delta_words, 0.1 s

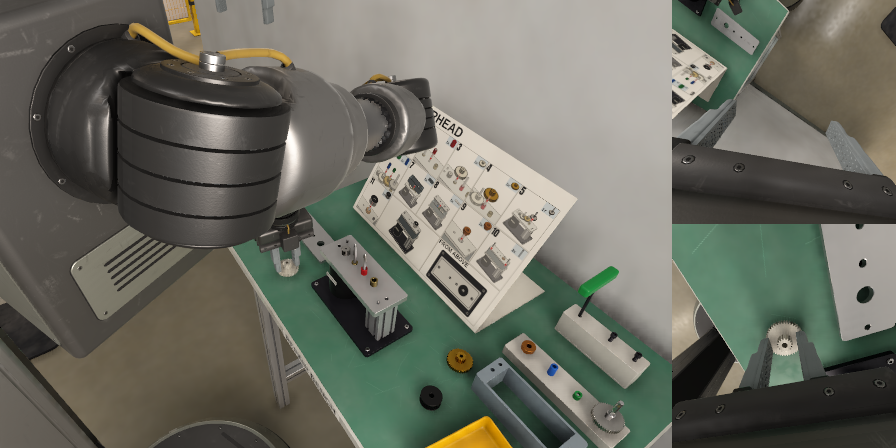R -105 713 650, 0 100 0, 90 0 43, 30. L -178 298 928, 0 100 0, -83 0 55, 110. Base. Camera 1554, 0 68 73, 100 0 0

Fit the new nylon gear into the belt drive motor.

R right 0 close 30 L right 0 B500500500
